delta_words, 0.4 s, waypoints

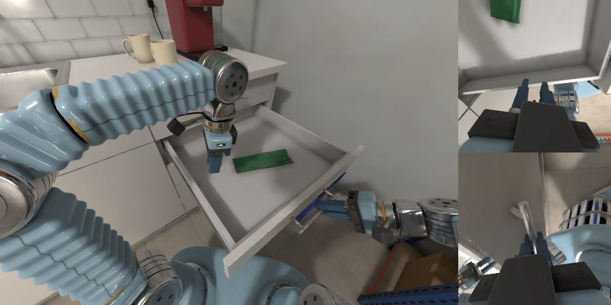R 276 435 215, -67 61 42, 37 77 -52, 12. L -44 311 278, -14 99 -3, 25 0 -97, 26. Camera 1092, 0 69 72, 100 0 0

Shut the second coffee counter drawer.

R left 48 away 69 tipaway 0 close 12 L right 0
